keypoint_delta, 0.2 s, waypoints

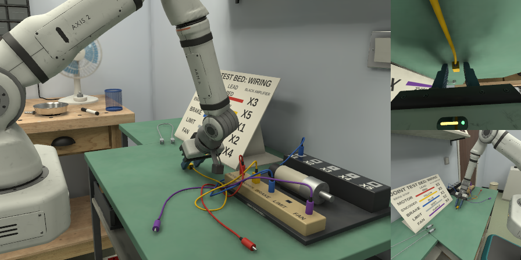R -11 356 953, -34 71 62, -88 0 -48, 31. Base. Camera 372, 0 26 97, 100 -1 0

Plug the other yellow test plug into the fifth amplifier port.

R500500499473500485528500515 B500500500
